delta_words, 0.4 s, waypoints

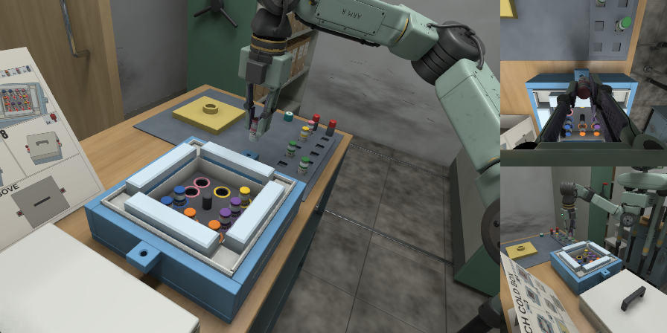R 52 294 562, 1 100 0, 88 -1 -48, 20. Base. Camera 1260, 8 58 81, 99 -13 0

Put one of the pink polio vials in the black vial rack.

R left 87 down 6 near 79 ccw 1 tipleft 1 close 6 B501500500
